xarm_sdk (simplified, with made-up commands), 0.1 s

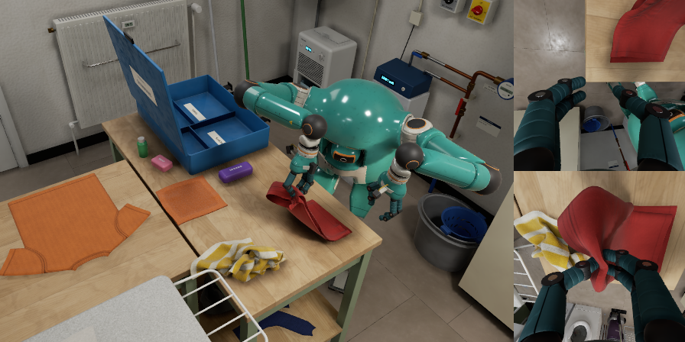R 544 -44 969, 17 -9 -98, -87 46 -19, 1, tips 0 -8 142, 12 10 144, -12 10 144. L 477 205 962, -8 -16 -98, -46 -87 18, 39, tips 0 28 146, 12 -28 147, -12 -28 147. Base. Camera 1546 273 1925, -70 -31 -64, -44 90 4
right.set_servo_cartesian([544.2, -43.7, 968.9, -168.9, 0.1, -118.0])
right.set_gripper_position(5)
right.move_thumb(0.0, -7.7, 141.5)
right.move_index(11.5, 10.5, 144.2)
right.move_middle(-11.5, 10.0, 144.3)
left.set_servo_cartesian([477.2, 205.0, 962.4, 169.5, 0.0, -27.8])
left.set_gripper_position(261)
left.move_thumb(0.0, 28.3, 145.9)
left.move_index(11.5, -27.6, 146.9)
left.move_middle(-11.5, -27.6, 146.9)
base.move(0.0, 0.0, 0.0)

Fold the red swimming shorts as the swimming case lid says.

right.set_servo_cartesian([531.5, -34.1, 997.0, -166.0, 0.0, -118.0])
right.set_gripper_position(0)
right.move_thumb(0.0, 15.1, 127.6)
right.move_index(11.5, -9.4, 134.3)
right.move_middle(-11.5, -9.6, 134.4)
left.set_servo_cartesian([477.5, 204.9, 961.8, 169.5, 0.0, -27.8])
left.set_gripper_position(259)
left.move_thumb(0.0, 27.8, 145.8)
left.move_index(11.5, -27.7, 146.9)
left.move_middle(-11.5, -27.7, 146.8)
base.move(0.0, 0.1, 0.0)
